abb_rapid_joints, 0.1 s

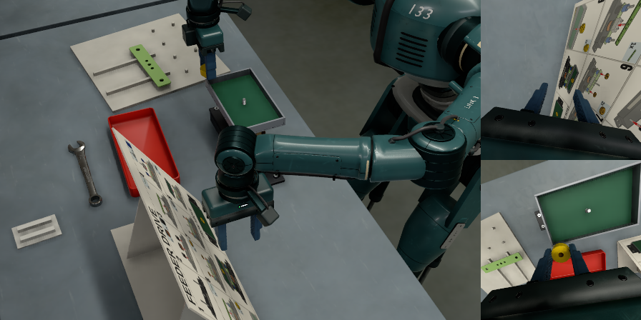R joints 101 49 -94 106 -81 93 -117, 443 -212 180, -1 1 -100, 12 99 1, 32. L joints 97 31 -97 65 -83 89 -61, 584 222 151, 0 -1 -100, 100 -8 0, 50. Torso joints 404. Base. Camera 933 973 1128, -31 -65 -69, -90 44 -2
T_ROB_R: MoveAbsJ [101.3,49.3,-93.7,105.5,-80.6,92.8,-116.8], vmax, fine, tool0;
T_ROB_R: g_MoveTo 32.5;
T_ROB_L: MoveAbsJ [96.8,31.3,-97.0,65.1,-82.6,89.2,-61.4], vmax, fine, tool0;
T_ROB_L: g_MoveTo 50.3;
Set_torso [404.4];
Set_base [0.0,0.0,0.0];

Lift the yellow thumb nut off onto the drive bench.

T_ROB_R: MoveAbsJ [101.6,52.0,-96.4,99.9,-82.1,91.6,-99.9], vmax, fine, tool0;
T_ROB_R: g_MoveTo 0.0;
T_ROB_L: MoveAbsJ [96.7,31.3,-97.0,65.1,-82.7,89.1,-61.5], vmax, fine, tool0;
Set_torso [405.4];
Set_base [-0.1,0.0,0.0];
